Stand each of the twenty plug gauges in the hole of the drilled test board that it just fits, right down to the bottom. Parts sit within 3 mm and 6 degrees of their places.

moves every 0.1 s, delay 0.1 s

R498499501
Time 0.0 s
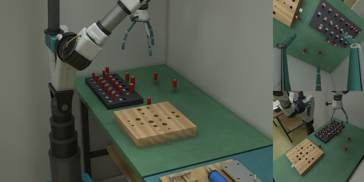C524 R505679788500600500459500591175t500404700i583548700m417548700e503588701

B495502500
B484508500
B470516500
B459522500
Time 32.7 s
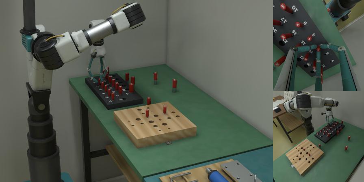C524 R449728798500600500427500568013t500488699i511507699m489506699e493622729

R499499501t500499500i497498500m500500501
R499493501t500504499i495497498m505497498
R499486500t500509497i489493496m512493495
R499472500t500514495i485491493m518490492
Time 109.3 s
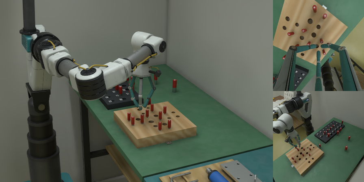C524 R501711695498600499410498457021t500483699i514508699m486509699e462653619

R477497566
R477498566
R477499566
R477499566
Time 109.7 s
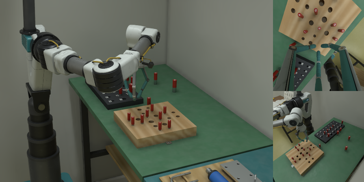C524 R494710717498600499410498457021t500483699i515508699m486509699e478651632

R476499566501500499500
R476499566
R476499566
R477499566
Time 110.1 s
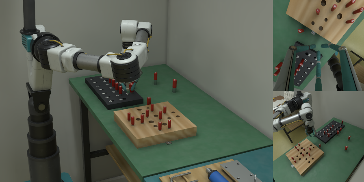C524 R487711736499600499410498457021t500483699i515508699m486509699e492649652

R477499566
R477499565
R477499565e514459563
R477499565501500499500e509458564
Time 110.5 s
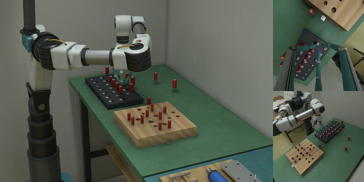C524 R480711758499600499410498457021t500483699i515508699m486509699e501646676

R477498565e505464565
R476500565e504487566
R478502565
R478504565
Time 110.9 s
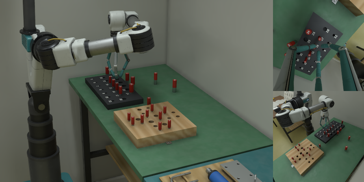C524 R472711779499600499410499457021t500483699i515508699m485509699e502636700

R478507562
R480511554
R484515544
R489515529
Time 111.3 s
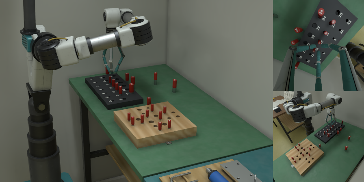C524 R465714799499600499410499457021t500483699i515508699m485509699e500637720

R493514516
hold
R498504502
hold
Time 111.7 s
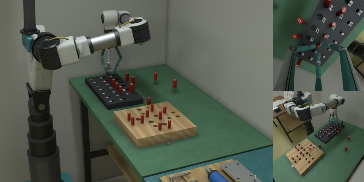C524 R463718805499600500410499457021t500483699i515508699m485509699e499639724

R499500501
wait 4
R499500500
hold
hold
R499503500
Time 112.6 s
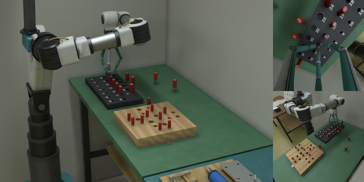C524 R463718805499600500410499457021t500483699i515508699m485509699e499639724

R499508500
R499515500
R499520500
R498519500
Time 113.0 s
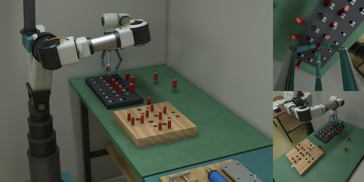C524 R463724805499600500410499457021t500483699i515508699m485509699e500642724

R498514500
hold
R499503501
hold
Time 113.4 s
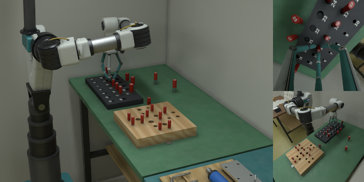C524 R463726804499600500410499457021t500483699i515508699m485509699e500644724

hold
R498499500
hold
R498499500t500504500i496498500m504497500
hold
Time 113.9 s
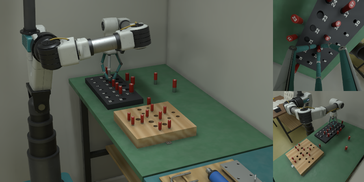C524 R463727804499600500410499457020t500484699i515508699m486508700e500644724

R499500501t500504500i496498500m504497500
Rt500504500i496498500m504498500
Rt500502500i497499499m503499499
Rt500505498i492496497m509496497
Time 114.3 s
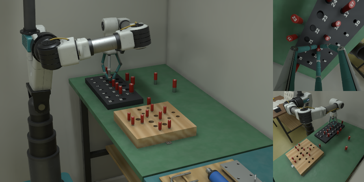C524 R463727805499600500410499457012t500488699i511506699m489506700e500644724

R499497500t500509496i487493494m514492494
R499491500t500510496i485492494m515491493
R499479500m515492493
R499465500i485492494
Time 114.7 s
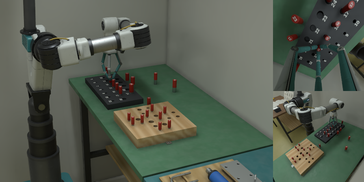C524 R463723804499600500410499457009t500490698i510506699m490504699e500643724

R500455496500501499500m516493494
R503451488500503499500t500510496i484491493
R509454476500505500500m516492493
R514459463500506500500e503481458
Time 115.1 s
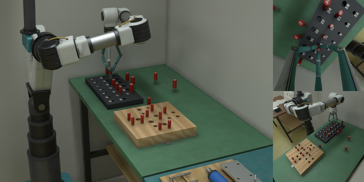C524 R465710801500600500409500460009t500490698i510505699m491505699e499635719

R520470452499508500500e504486447
R522480445499509500500e504492438
R523490441499510501500e502500435
R525495440499511501500e500505431
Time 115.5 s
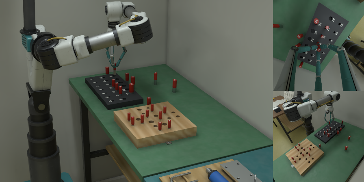C524 R473702782500600500405500470009t500490698i510505699m491505699e501632700

R524498439499511500500e496507431
R524499439499512500500e492509431
R524499439499512500500e487508431
R525499439499512500500
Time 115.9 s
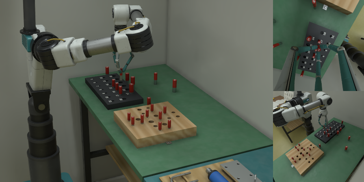C524 R482702761499600500401499484009t500490698i510505699m491505699e499634677

R525499440499512500500i483491493m517493493
R525499440499512500500
R524500440499512500500
R524502439499512500500
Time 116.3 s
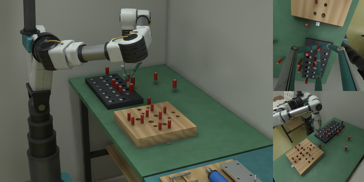C524 R492702741499600500400499497009t500490698i510505699m491505699e492638655

R524505439499511500500e467516443
R525507439499511500500e465517446
R524511441499510500500e464516451
R523514443499509500500
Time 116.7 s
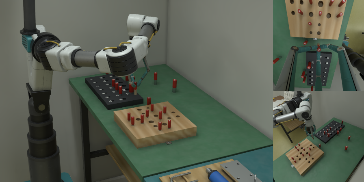C524 R500705721499600500401499510009t500490698i510505699m491505699e481643637

R520518451499507500500
R515521462499505500500
R509521475
R504519488
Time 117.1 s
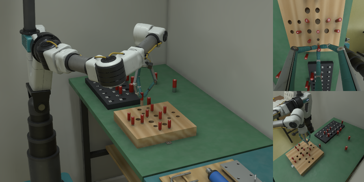C524 R506712708498600500401498515009t500490698i510505699m491505699e473648628

R501513496
hold
hold
hold
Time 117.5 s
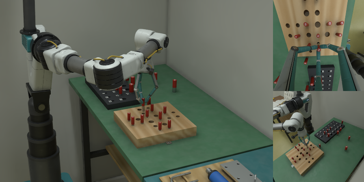C524 R506715707498600499401498515009t500490698i510505699m491505699e472650627

hold
R498501501498500499500t500509497i482492492
R499504502496500499500
R499506503
R499506503
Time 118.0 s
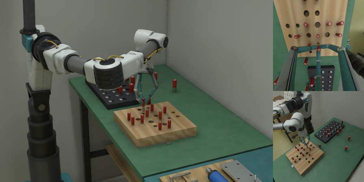C524 R506716707499600496401500515009t500490698i510506699m491505699e474649628

R499505501
R498505500
R498504500
R498504501
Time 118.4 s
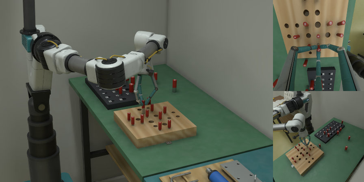C524 R506718708499600496401500515009t500490698i510506699m491505699e474650628

hold
hold
hold
hold
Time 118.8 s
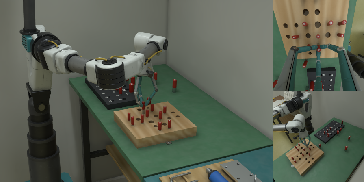C524 R506719708499600496401500515009t500490698i510506699m491505699e474650628

R499502500m518493493
R499506500
R499509500
R499509501
R498507501
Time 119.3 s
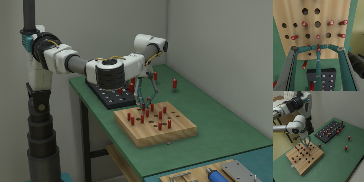C524 R506722708499600496401500515009t500490698i510506699m491505699e474651628

R498505501
R498503501
hold
hold
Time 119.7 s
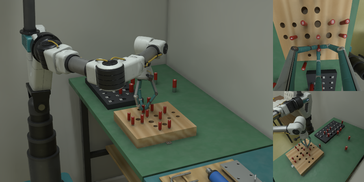C524 R506723708499600496401500515009t500490698i510506699m491505699e474651628

R499500500t500506498i487494495m514495495
R499499500t500502500i495498499m505498499
Rt500499500i501500500m499500500
Rt500499500i501501500m499501500
Rt500498500i501501500m499501500
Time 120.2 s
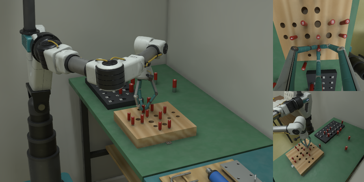C524 R506724707499600496401500515013t500488698i512507699m489506699e474651628

R499498501t500498500i502501500m498501500
R498493501t500497500i502501500m498501500
R498486501t500499500
R498477501t500498500i501501500m497502500
R497471504t500498501i501501500
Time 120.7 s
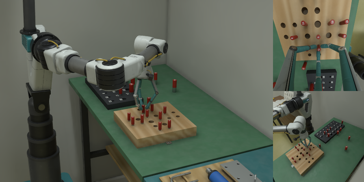C524 R506720707499600496401500515018t500486698i514508699m486507699e474651628

R493471514t500497501i501501500e507489506
R488474526e512487515
R482482541
R477489553500500500500t500499500i501500500
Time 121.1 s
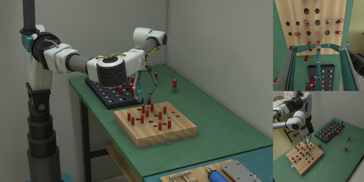C524 R503712714499600496401500515022t500483699i515509699m485509699e478646633

R473494560
R472497563501500500500
R471498563e530488549
R471499563502500500500e528489551
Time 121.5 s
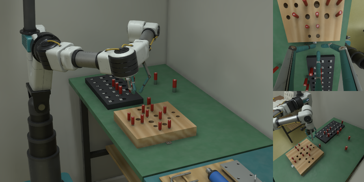C524 R494711734500600496401500515023t500482699i516509699m485509699e490643649

R471499563e526488553
R471499563502500500500
R471499563502500500500
R472499563
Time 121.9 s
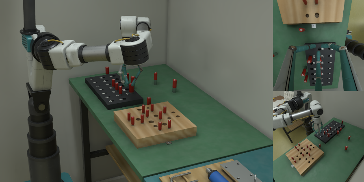C524 R486711753500600497401500515023t500482699i516509699m485509699e498638670

R472500563502500500500
R472502563e510494563
R472505562
R473508559
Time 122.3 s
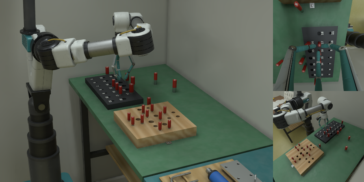C524 R477711773500600498401500515023t500482699i516509699m485509699e502636693

R476512552
R480514542502500499500
R487515528
R492513515
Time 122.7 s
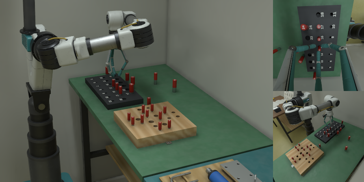C524 R469716791500600499401500515023t500482699i516509699m485509699e502637710

R496508506
R498504502
hold
hold
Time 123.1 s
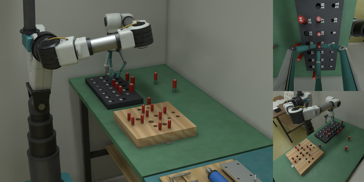C524 R468718793500600500401500515023t500482699i516509699m485509699e502639711

hold
R498503500
R497508500
R497514499
R498518500
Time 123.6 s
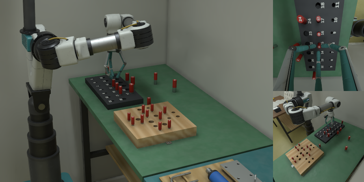C524 R468720793500600500401500515023t500482699i516509699m485509699e502640711

R499518500
R499514500
R498508500
hold
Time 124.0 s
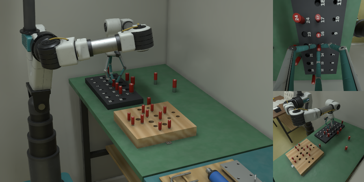C524 R468726792500600500401500515023t500482699i516509699m485509699e502643711

hold
R499499501
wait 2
Rt500504500i496498500m504498500
R499500501
